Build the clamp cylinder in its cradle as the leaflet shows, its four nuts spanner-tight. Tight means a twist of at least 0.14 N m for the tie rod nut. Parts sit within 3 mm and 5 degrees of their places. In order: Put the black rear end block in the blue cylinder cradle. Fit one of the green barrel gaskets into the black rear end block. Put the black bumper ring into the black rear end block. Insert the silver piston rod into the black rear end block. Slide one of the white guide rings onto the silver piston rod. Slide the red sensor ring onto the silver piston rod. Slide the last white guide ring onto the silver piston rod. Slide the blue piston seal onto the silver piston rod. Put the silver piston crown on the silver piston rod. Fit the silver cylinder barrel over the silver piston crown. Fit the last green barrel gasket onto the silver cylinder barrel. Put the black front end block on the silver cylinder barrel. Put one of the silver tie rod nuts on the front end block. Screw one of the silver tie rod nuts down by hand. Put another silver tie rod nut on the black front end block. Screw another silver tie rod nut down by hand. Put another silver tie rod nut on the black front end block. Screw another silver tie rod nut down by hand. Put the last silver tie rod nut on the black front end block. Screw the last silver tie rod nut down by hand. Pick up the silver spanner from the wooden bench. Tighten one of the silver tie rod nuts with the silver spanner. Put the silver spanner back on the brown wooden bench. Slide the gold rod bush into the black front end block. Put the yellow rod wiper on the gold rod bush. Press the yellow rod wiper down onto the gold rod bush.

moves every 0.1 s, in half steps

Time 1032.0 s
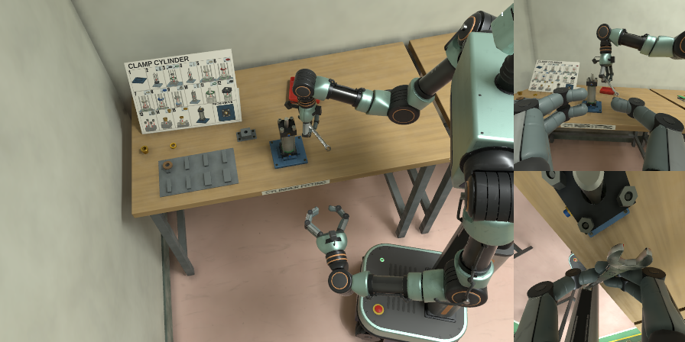C556 R516822501509600497531500595000t500490628i512503627m488512631e588777486 L521809415485491598599498515029t500524629i512477631m488477631e602784345

R530510536499490496500
R538510548499488496500m500490494
R546512554500486494500i500501500
R550512557500484494500
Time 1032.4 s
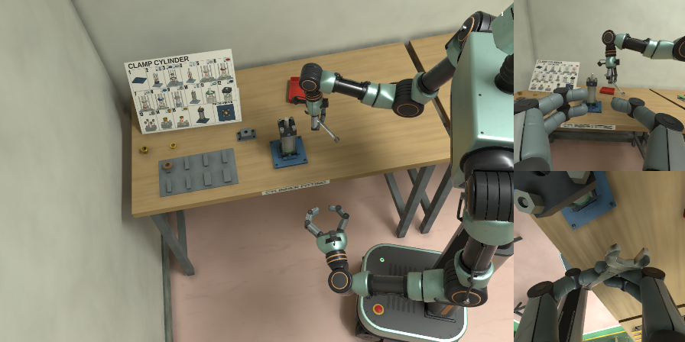C556 R524825511513599497522500598001t500490629i512503627m488512631e593778493 L521809415485491598599498515029t500524629i512477631m488477631e602784345

R547510556500484494500t500504499m500489494
R551508556500482494500
R553508554500482494500
R553516554500480494500
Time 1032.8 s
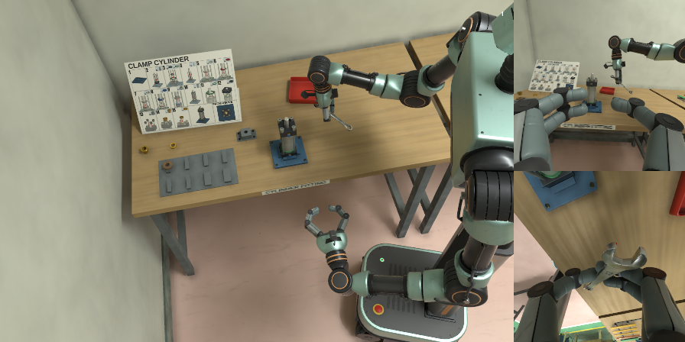C556 R533827521517599499511500599002t500489630i512503628m488512631e601779503 L521809415485491598599498515029t500524629i512477631m488477631e602784345

R548524559499478492500
R542532559499474490500
R537536557499472490500t500504498i500499499m500490494
R535538558499470490500
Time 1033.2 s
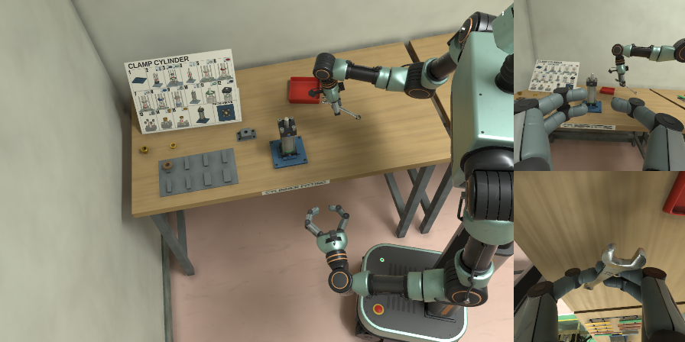C556 R543835535524597502490501599002t500489630i512503628m488512631e606777510 L521809416485491598599498515029t500524629i512477631m488477631e602784346

R534538560500468489500
R531536559500466489500
R529534551500468489500
R529534551500468489500
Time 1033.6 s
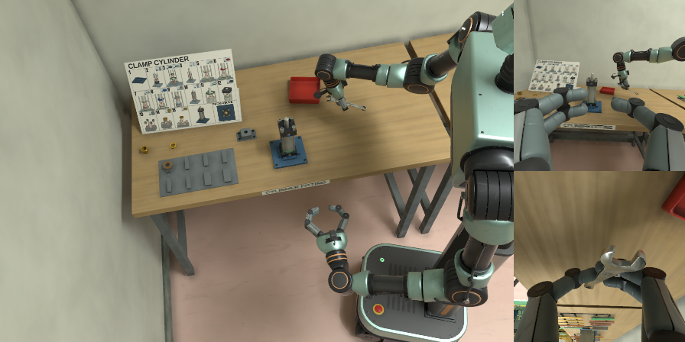C556 R550843547531595508467503594002t500489630i512503627m488512631e605775513 L521809416485491598599498515029t500524629i512477631m488477631e602784346

R527536554500468489500
R524540551499468490500
R518542545499472490500
R513542536500478494500
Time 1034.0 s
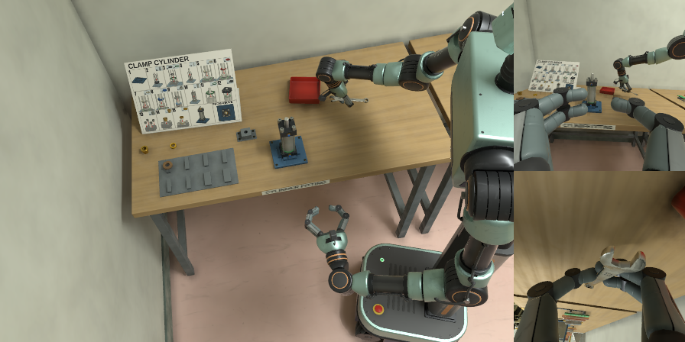C556 R554851556536592513450507586002t500489630i512503627m488512631e602773515 L521809416485491598599498515029t500524629i512477631m488477631e602784346

R508538523501486496500
R507532514501490497500
R505524509
R503512503
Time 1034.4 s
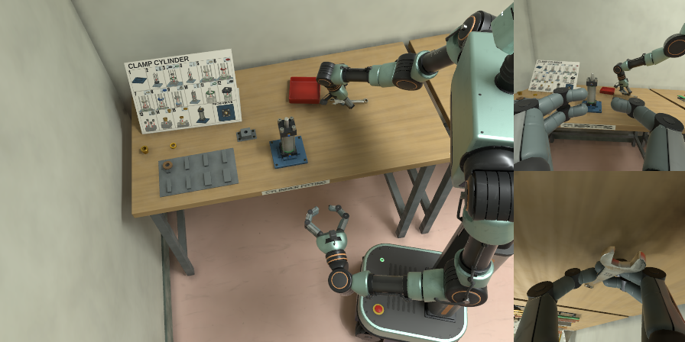C556 R556859560537591516443509582002t500489630i512503627m488512631e597772515 L521809416485491598599498515029t500524629i512477631m488477631e602784346

R503502501500498500500
hold
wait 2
R501496497
hold
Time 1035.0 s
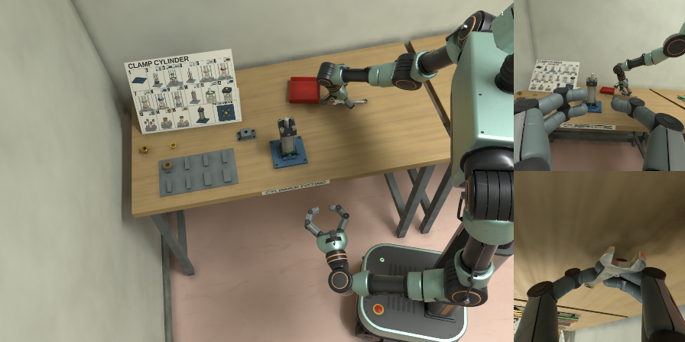C556 R556859561537591516442509581002t500489630i512503627m488512631e596772515 L521809416485491598599498515029t500524629i512477631m488477631e602784346

Re509514501 L502496499e503510497
Re516526503 Le504520494
Re518530504 Le506524492
R502494499e517530505 Le506524492
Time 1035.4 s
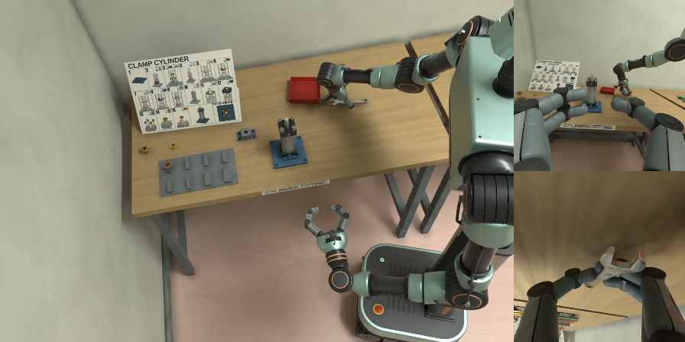C556 R556859560537591516442509581002t500489630i512503627m488512631e599776515 L521809416485491598599498515029t500524629i512477631m488477631e603787344

R502496499e517534507 Le507528489
Re517538507 Le507534489
R502496499e516540509 L501498497e506536487
Re516542509 Le506538487
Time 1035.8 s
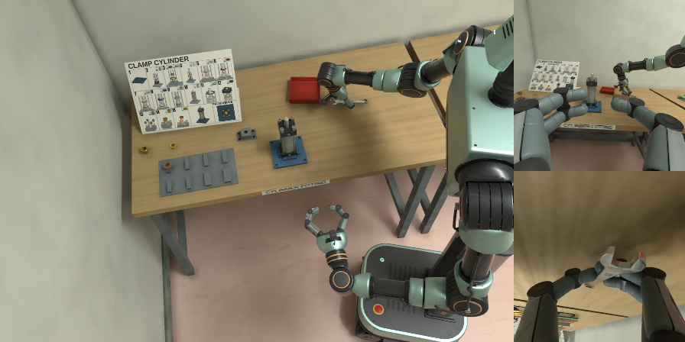C556 R556859561537591516442509581002t500489630i512503627m488512631e603784517 L521809416485491598599498515029t500524629i512477631m488477631e605794342

Re514542510 Le504540488
Re512542511 Le504540486
Re512540511 Le504540486
Re510540511 Le502540487
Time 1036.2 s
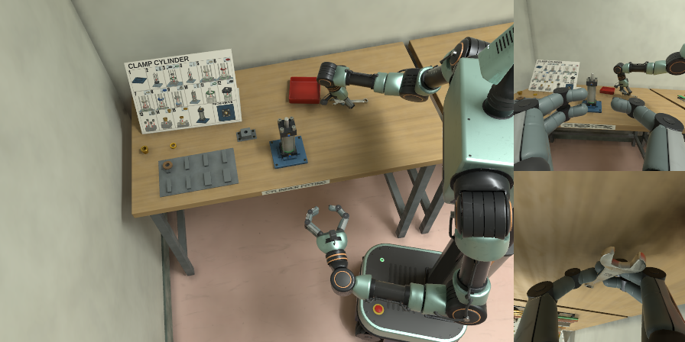C556 R556859561537591516442509581002t500489630i512503627m488512631e606793519 L521809416485491598599498515029t500524629i512477631m488477631e606802339

Re508538512 Le500538487
Re506534511 Le498536488
Re503530509 Le498532488
Re503528508 Le499530490
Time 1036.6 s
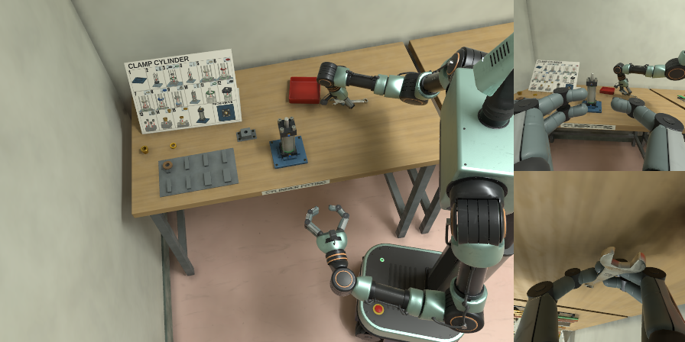C556 R556859560537591516442509581002t500489630i512503627m488512631e608800522 L521809416485491598599498515029t500524629i512477631m488477631e606810336

R501498497e503524508 Le497524491
Re502520506 Le497520492
R502500499t500504499i500499499 L502500499
Re499508503 Le499510498
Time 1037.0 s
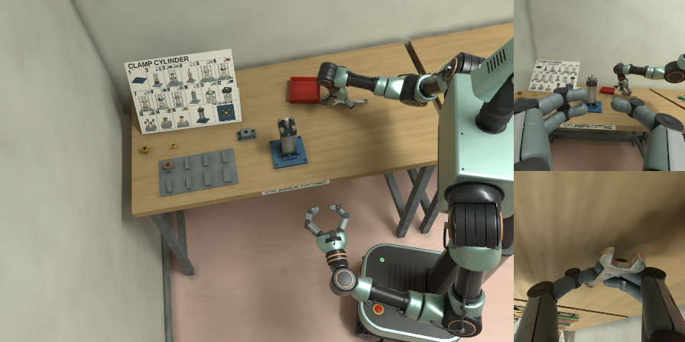C556 R556859560537591516442509581002t500489630i512503627m488512631e609804523 L521809416485491598599498515029t500524629i512477631m488477631e605814334

hold
hold
hold
L503500497
hold
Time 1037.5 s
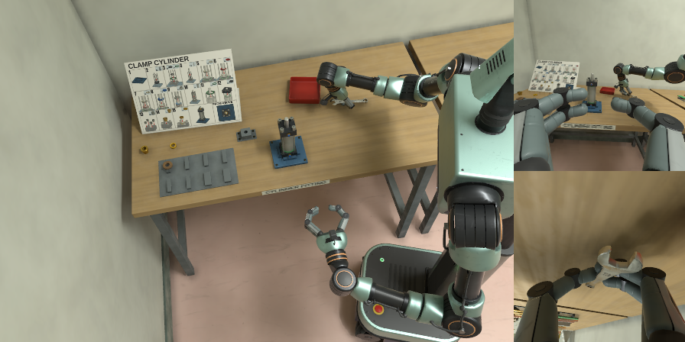C556 R556859561537591516442509581002t500488631i512503627m488511631e609805523 L521809416485491598599498515029t500524629i512477631m488477631e605815334

hold
R502494499
R502490499
R501486502503502501500
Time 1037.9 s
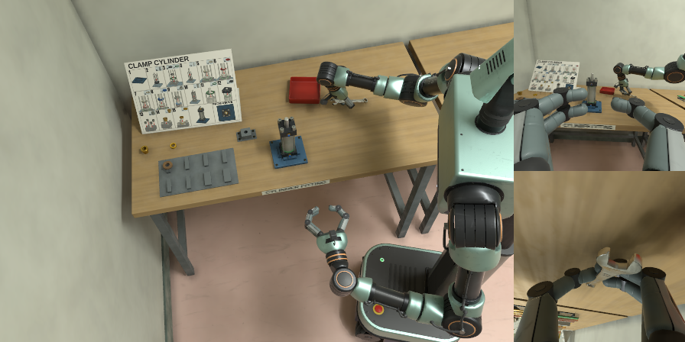C556 R556858561537591516442509581002t500488631i512503627m488511631e609804524 L521809415485491598599498515029t500524629i512477631m488477631e605815334

R497484503506504500500
R491488510511508500500
R484494516516512498500
R483498519518514498500
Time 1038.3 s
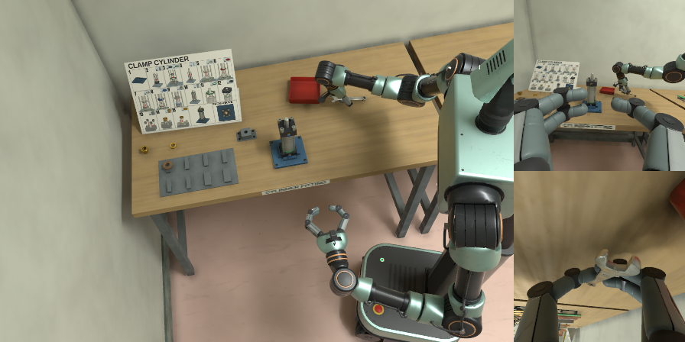C556 R554857563538590521447503585002t500488631i512503627m488511631e606804523 L521809415485491598599498515029t500524629i512477631m488477631e605815334

R481498519521514499500
R481496519521514499500
R481496519521514499500
R479496520523516498500
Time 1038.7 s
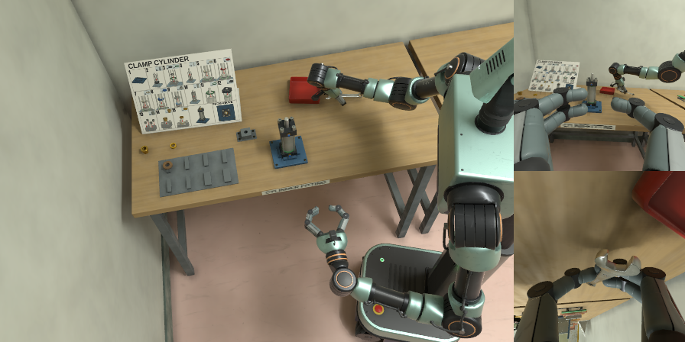C556 R550857567542586528455493589002t500488631i512503627m488511631e599804520 L521809415485491598599498515029t500524629i512477631m488477631e605815334

R479498518523516498500
R479498518521514499500
R481498519519514500500
R483500519517512500500
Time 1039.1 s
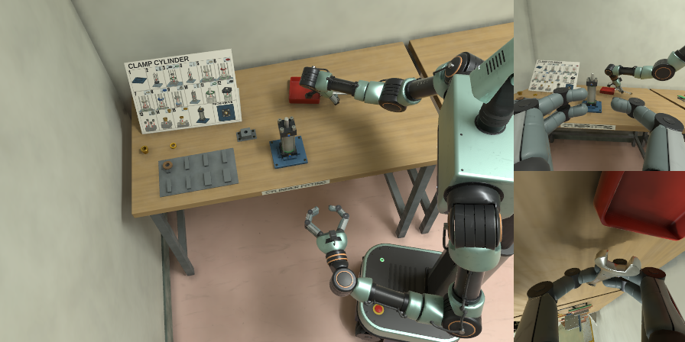C556 R545857573547580536467478592002t500488631i512503627m488511631e590801518 L521809415485491598599498515029t500524629i512477631m488477631e606815334

R484504516515508499500
R486506515511506500500
R489504512507504502500
R491502510504504501500
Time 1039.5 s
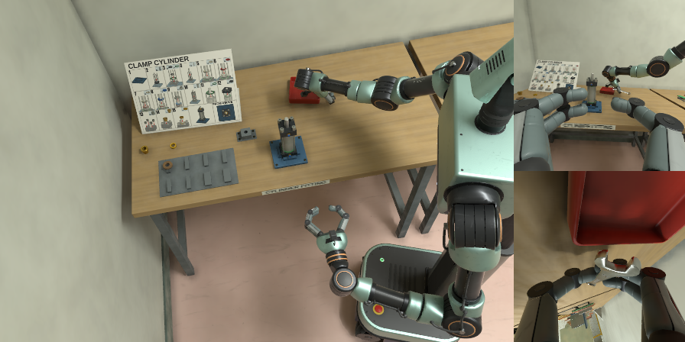C556 R542858576549577540471471591002t500488631i512503627m488511631e583797517 L521809415485491598599498515029t500524629i512477631m488477631e606815334

R494502506504502499500
R497500503t500505497m500491495
hold
R502496499501500502500
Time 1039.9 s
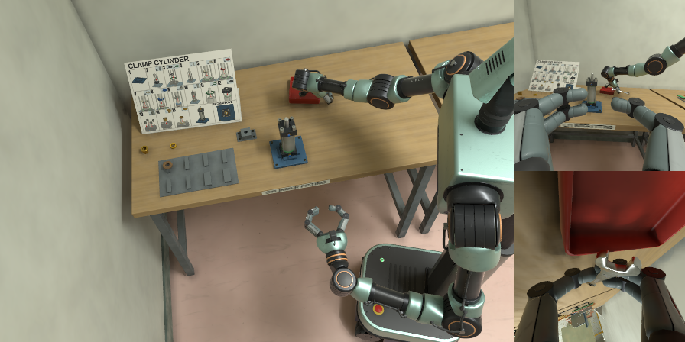C556 R540859577550576541472469591002t500488631i512503627m488511631e580795517 L521809415485491598599498515029t500524629i512477631m488477631e606815334

hold
hold
R504498499
R504500501
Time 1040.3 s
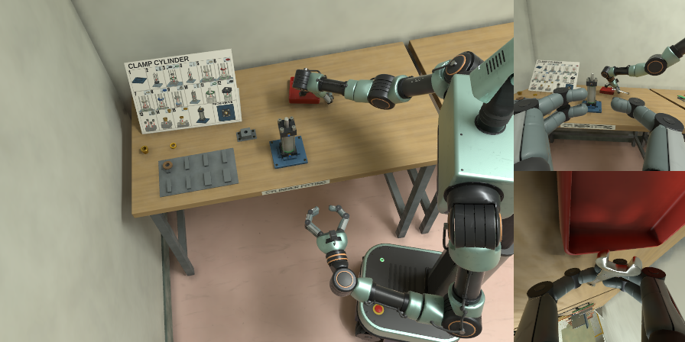C556 R541859577550576541472469591002t500488630i512503627m488511631e580795517 L521809415485491598599498515029t500524629i512477631m488477631e606815334

R503502501
R502504499 L502498499
R501504497
R502502499
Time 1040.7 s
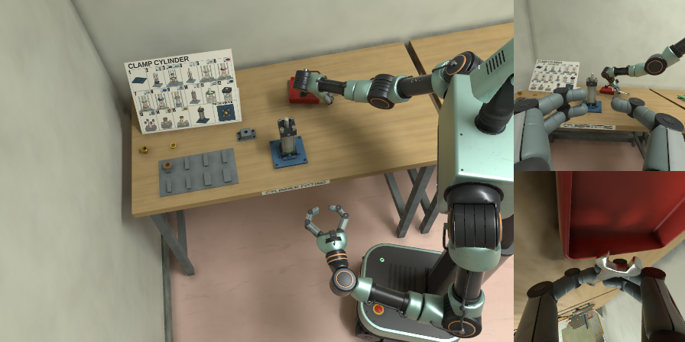C556 R541860578550576541472469591002t500488630i512503627m488511631e580795517 L521809416485491598599498515029t500524629i512477631m488477631e606815334

R500502500
R502502499
R501502497
R501502497
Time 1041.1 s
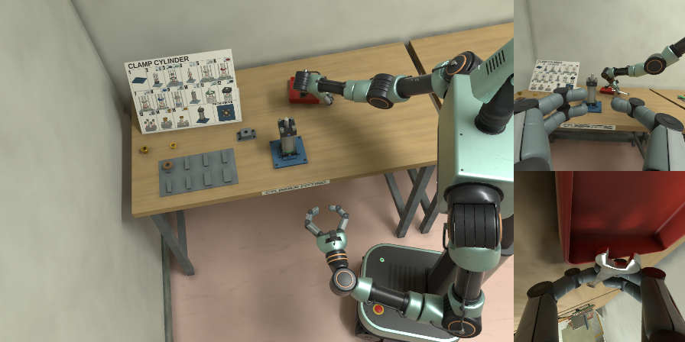C556 R541861578550576541472469591002t500488630i512503627m488511631e579794517 L521809416485491598599498515029t500524629i512477631m488477631e606815334

R499502498
hold
R501500497
R503502497
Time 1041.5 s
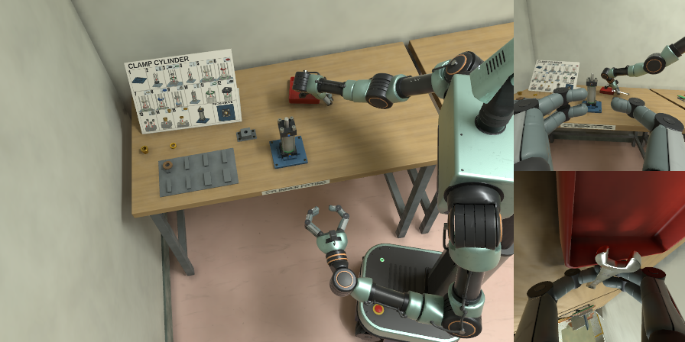C556 R540862578550576541472469591002t500489630i512503627m488511631e578794516 L521809415485491598599498515029t500524629i512477631m488477631e606815334

R502498499
R502496499
hold
hold
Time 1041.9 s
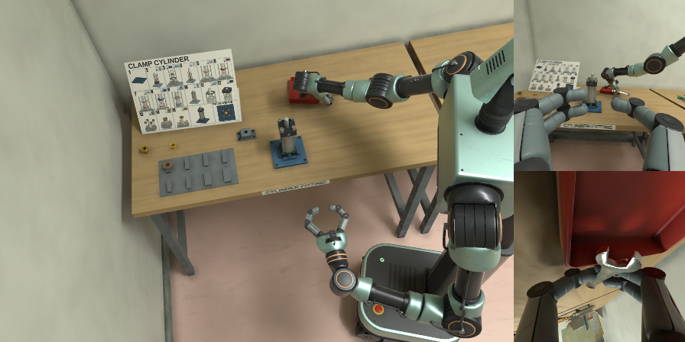C556 R540862578550576541472469591002t500488630i512502627m488511631e578794516 L521809416485491598599498515029t500524629i512477631m488477631e606815334

hold
hold
R503498497i500500501m500493496
Rt500502499i500500501m500497499
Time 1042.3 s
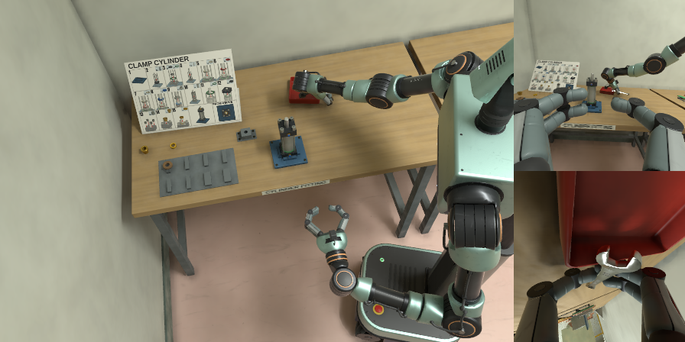C556 R540862578550576541472469591002t500488630i512503627m488511631e578794516 L521809416485491598599498515029t500524629i512477631m488477631e606815334

Rt500499500i500501500m500501500
Rt500498500i500502499m500502500
R504496499497500499500t500499500i500500499m500499499
Rt500499500i500501500m500500499
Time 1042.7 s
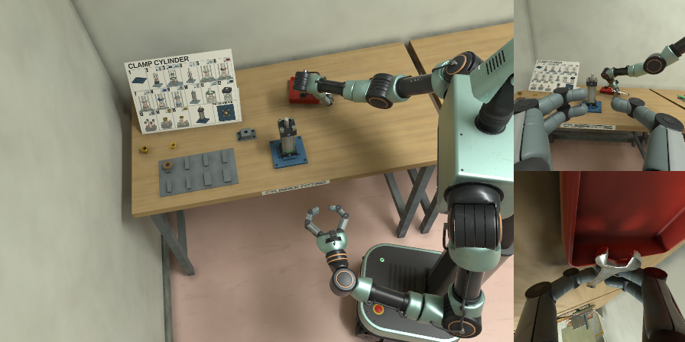C556 R541862577550577540472470591005t500487630i512504627m488513631e578794516 L521809415485491598599498515029t500524629i512477631m488477631e606815334

R503496501497500499500t500497500i500503500m500502500
Rt500489499i500516502m500510499
R502496499498500501500t500496499i500512502m500504499
R502496499496500501500t500492499i500521502m500509499
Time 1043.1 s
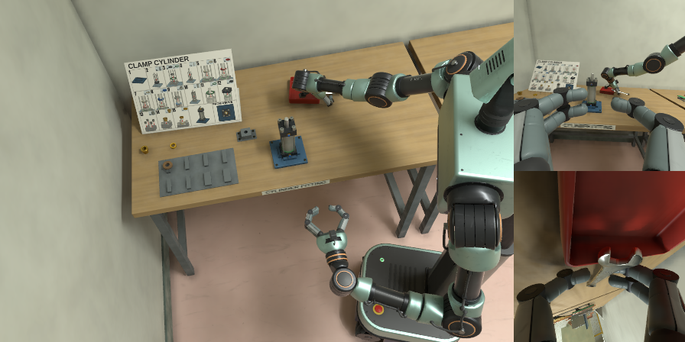C556 R541862578550577539472472592021t500480630i512515629m488519630e578793517 L521809416485491598599498515029t500524629i512477631m488477631e606815334

Rt500499500i500514502m500501500
R502494499497500499500t500491501i500513501m500509500
R501496497497500499500t500498500i500500501m500501501
R501496497497500499500t500491500i500504500m500509500
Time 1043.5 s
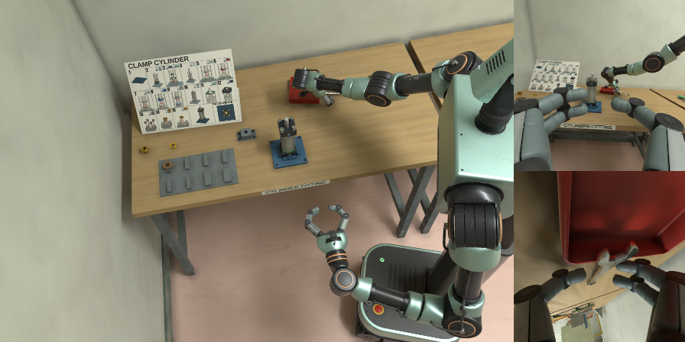C556 R540861578551578537472474592035t500474630i512527630m488525631e577792517 L521809415485491598599498515029t500524629i512477631m488477631e606815334

R503498497497500499500m500506500
Ri500504500
hold
hold
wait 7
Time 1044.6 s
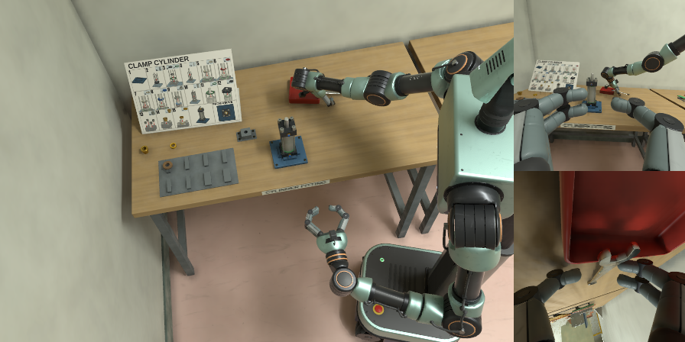C556 R541861577551578537472475593046t500468630i512531630m488531630e576792518 L521809415485491598599498515029t500524629i512477631m488477631e606815334

R501496497499500503500
R502496499496500506500
R503496501495502510500
R502498499494502513500
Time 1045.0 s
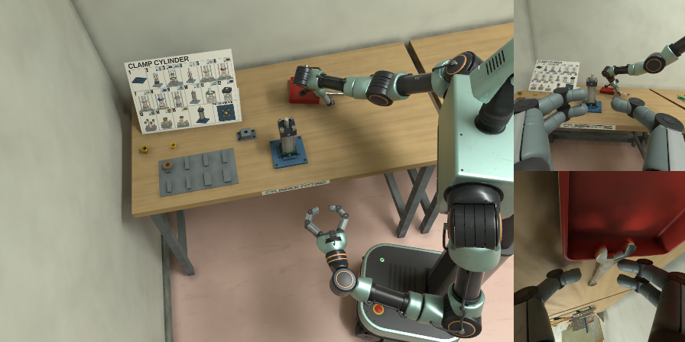C556 R540861578548580535473476593046t500468630i512531630m488531630e579793519 L521809415485491598599498515029t500524629i512477631m488477631e606815334

R499498498491502518500
R502498499490502520500
R502496499489504523500
R503498501488504525500
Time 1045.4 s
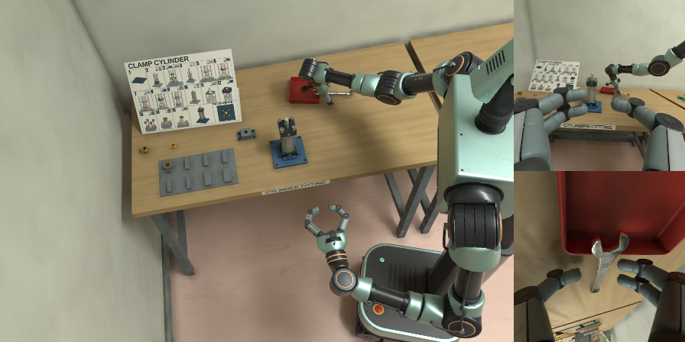C556 R540861577535590527479479596046t500468630i512531630m488531630e587796522 L521809415485491598599498515029t500524629i512477631m488477631e606815334

R501498502485502529500
R501498502485502529500
R500498500485504529500
R500498500483504531500t500499501
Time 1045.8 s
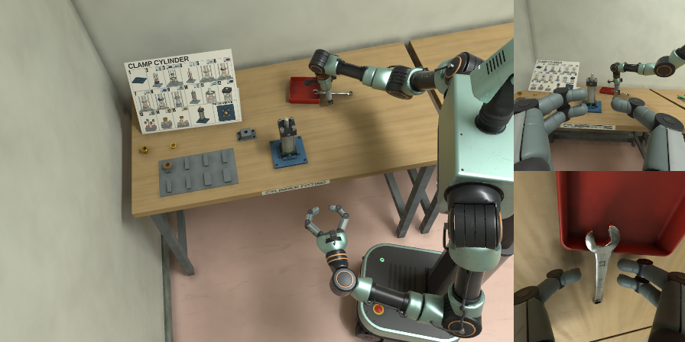C556 R539861578516597517485486598046t500468630i512531630m488531630e597797528 L521809416485491598599498515029t500524629i512477631m488477631e605815334

R500498500483504531500t500501500i500498500m500498500
R502498499485504529500t500504499i500496500m500496500
R502498499486502528500t500504499
R500498500488502525500t500505500i500495500m500495500
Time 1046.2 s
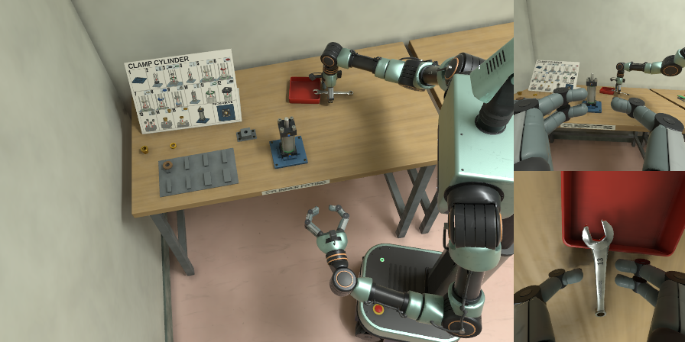C556 R538861578495600506489493599040t500471629i512527630m488527630e609796534 L521809416485491598599498515029t500524629i512477631m488477631e605815334

R500498500489502523500t500502500i500499500m500499500
R500498500490502518500i500498500m500498500
R503500501493502515500
R503500501494502513500t500502499i500497499m500497499
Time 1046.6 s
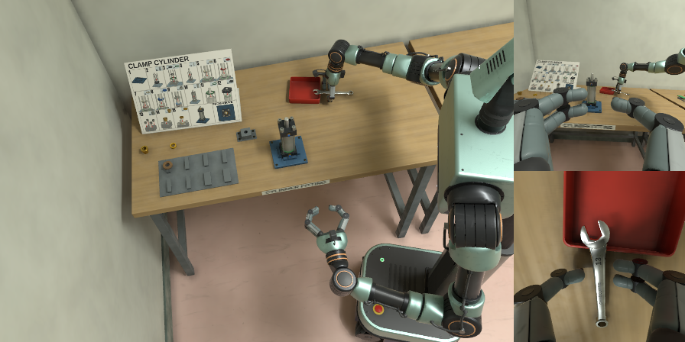C556 R538861578483598500491498600036t500473629i512525630m488525630e616794537 L521809416485491598599498515029t500524629i512477631m488477631e605815334

R503498501496502508500t500501500i500500501m500500501
R502498499498500505500t500502500i500498500m500498500
hold
R501496497
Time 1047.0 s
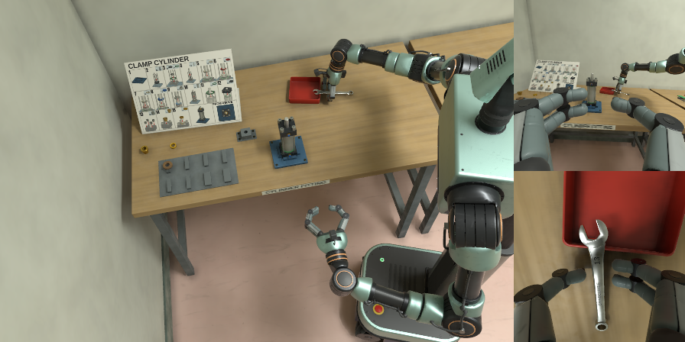C556 R538861578480598498491500600033t500474629i512524630m488524630e617793538 L521809416485491598599498515029t500524629i512477631m488477631e605815334

Rt500502500i500499500m500499500
Ri500499500m500498500
Rt500504499i500496499m500496499
Rt500501500i500500501m500500501
Ri500501500m500501500
Rt500499501
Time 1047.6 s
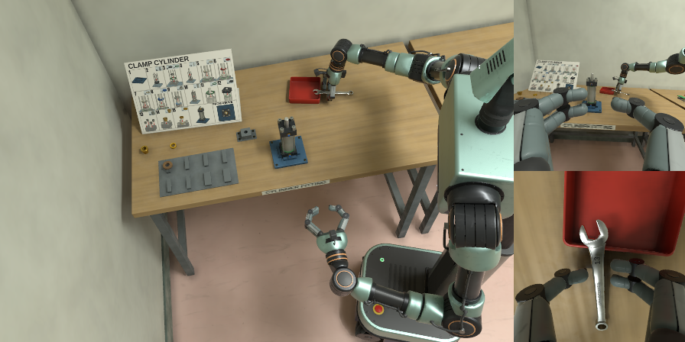C556 R538861578480598498491500600028t500477629i512522631m488522631e618793538 L521809416485491598599498515029t500524629i512477631m488477631e605815334

Ri500501500m500501500
hold
Rt500501500
Rt500503498i500498499m500498499
Rt500501500i500499500m500499500
Rt500503499i500498499m500498499
Rt500504499i500497499m500497499
Rt500506497i500495498m500495498
Rt500500501i500499501m500499501
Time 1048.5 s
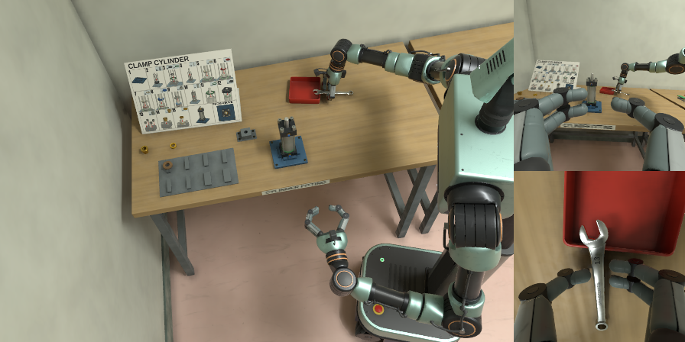C556 R538861578480598498491500600021t500482628i512520629m488519629e617793538 L521809416485491598599498515029t500524629i512477631m488477631e605815334

Rt500499501i500500501m500500501
Rt500499502i500499502m500499502
Rt500499500i500500501m500499500
Rt500502499i500497499m500497499
Rt500501500i500499500m500499500
Rt500503499i500498499m500498499
Rt500501501i500498501m500499501
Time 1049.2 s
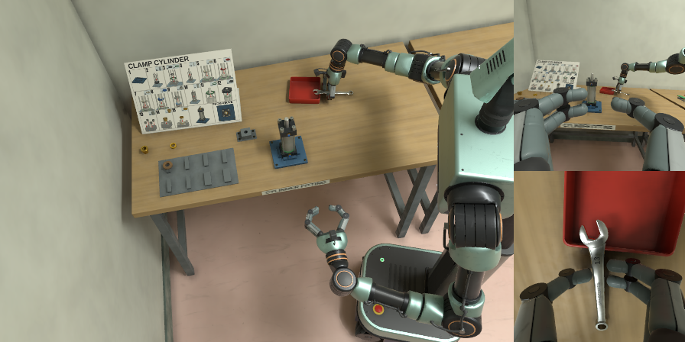C556 R538861578480598498491500600017t500483628i512517630m488517630e617793538 L521809416485491598599498515029t500524629i512477631m488477631e605815334

Rt500501500i500499500m500499500
Rt500500501m500499501
Rt500501500i500499500m500499500
Ri500498500m500498500
Rt500504500i500495500m500495500
Rt500504500
Rt500501500i500495500m500495500
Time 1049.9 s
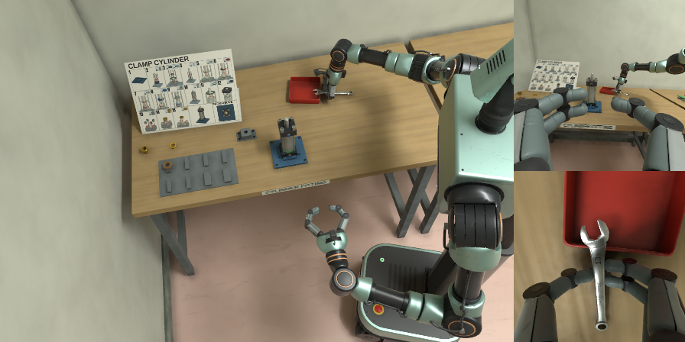C556 R538861578480598499491500600011t500485630i512513631m488513631e618793538 L521809416485491598599498515029t500524629i512477631m488477631e605815334

Ri500499499m500499499
Rt500503498i500498498m500498498
Rt500506496i500497497m500497497
Ri500496498m500496498
Rt500506497i500495498m500495498
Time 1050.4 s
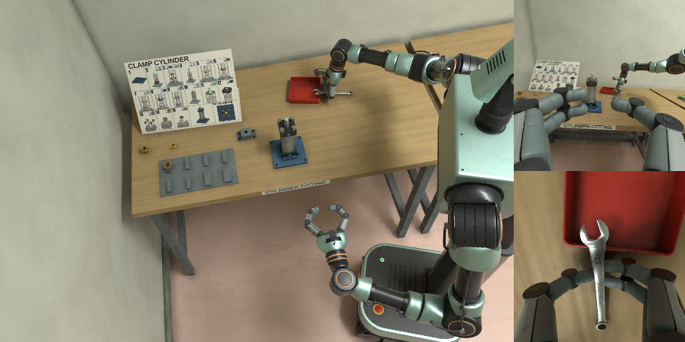C556 R538861578480598498491500600010t500485628i512513630m488512630e617793538 L521809416485491598599498515029t500524629i512477631m488477631e605815334

hold
hold
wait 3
R502492499
R502486499e498490501 L501500497e500490506
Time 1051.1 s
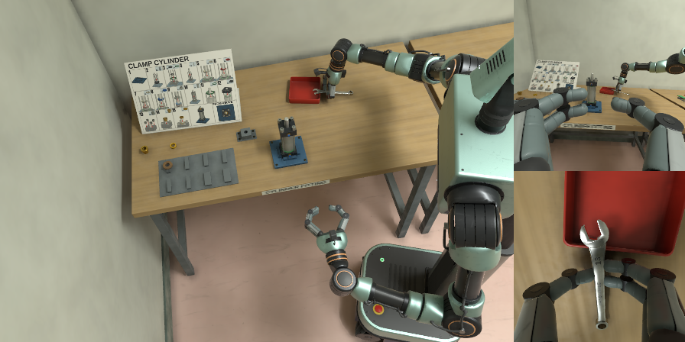C556 R538860578480598498491500600010t500486629i512513630m488512630e618793538 L521809416485491598599498515029t500524629i512477631m488477631e605815334

R501480497e497482499 Le501484508
R501476497e497476499 Le501478510
R501470497e497472499 Le502476512
R502464499e498468501 Le500472513
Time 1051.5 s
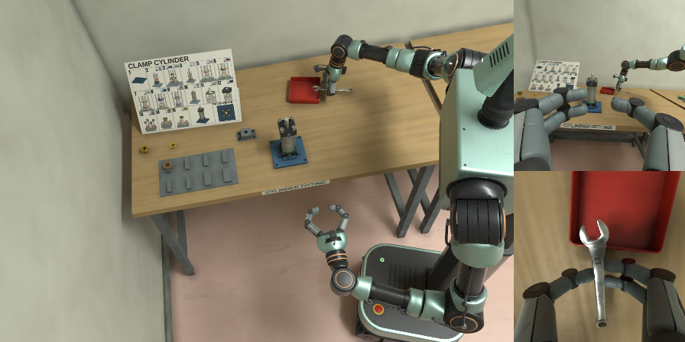C556 R538855578480598498491500600010t500486629i512513630m488512630e618788538 L521809416485490598599498515029t500524629i512477631m488477631e606811336

R502462499e498464501 Le501468515
R501458497e499462498 Le499466515
R501456497e500460500 Le499464515
R503454497e500458500 Le496464514
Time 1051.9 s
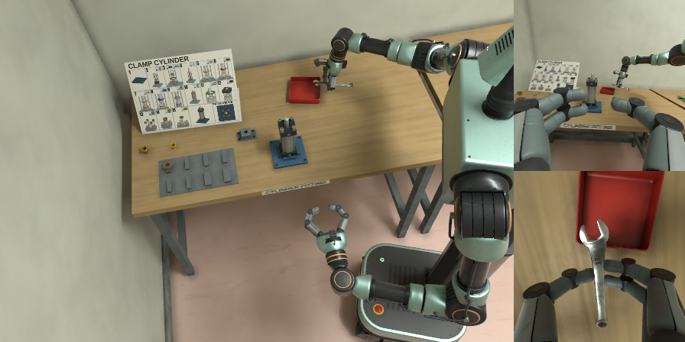C556 R538847578480598498491500600010t500486629i512513630m488512630e618780538 L521809416485490598599498515029t500524629i512477631m488477631e606804339

R504452499e500456500 Le495462515
R501454497e498458501 Le495462515
R501454497e497458499 Le495462515
R501454497e497458499 Le492460513
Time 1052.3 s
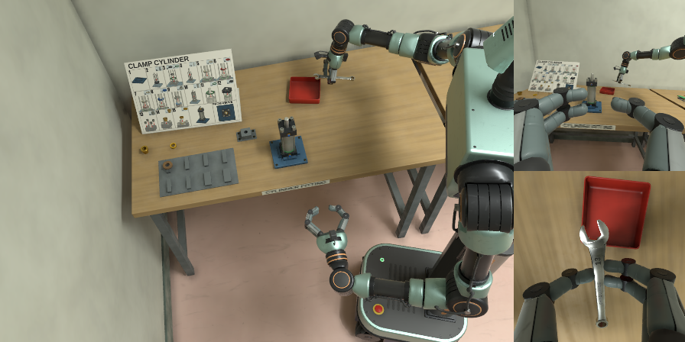C556 R538837578480598498491500600010t500486629i512513630m488512630e618771538 L521809416485490598599498515029t500524629i512477631m488477631e605796342

R502456499e497458499 Le490460514
R501460497e497460497 Le489462512
R501464497e497466499 Le491468512
R501468497e497472499 Le493474509
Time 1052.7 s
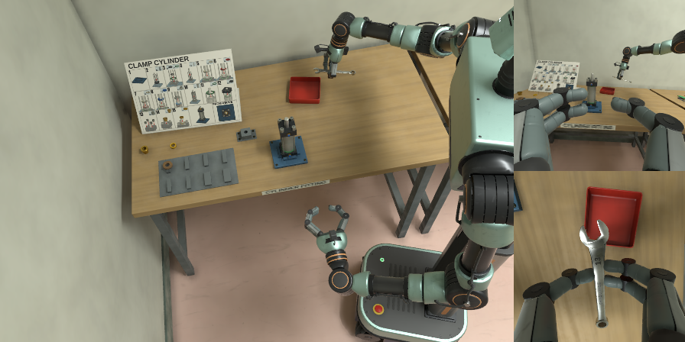C556 R538830578480598499491500600010t500486629i512513630m488512630e617763538 L521809416485490598599498515029t500524629i512477631m488477631e603788345

R503474497e498478501 Le494480506
R501478497e498482501 L501496497e493482505
R502484499e497488499 Le495488504
R501490497
